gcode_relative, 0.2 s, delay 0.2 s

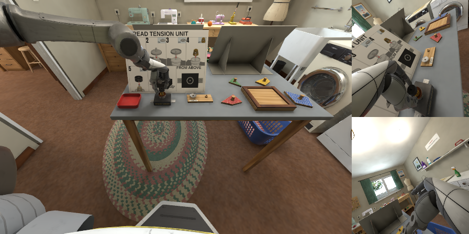R 335 -562 1106, 86 44 -26, 51 -76 40, 71, tips 9 -10 133, 17 108 136, 7 47 80, -11 44 71. L 606 112 878, 0 0 -100, -77 64 0, 19, tips 15 -26 134, 16 -76 135, 7 -47 80, -11 -43 71. Base. Head 5 46. Camera 134 5 1181, 69 6 -72, 8 -100 0

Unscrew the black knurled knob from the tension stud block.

T1 G91 G1 X0.0 Y0.0 Z0.0 A0.0 B0.0 C0.0 S71.6
T2 G91 G1 X0.0 Y0.0 Z0.0 A0.0 B0.0 C0.0 S13.4
T2 M100 (thumb) 0.7 -4.2 0.0
T2 M100 (index) 0.1 3.7 0.1
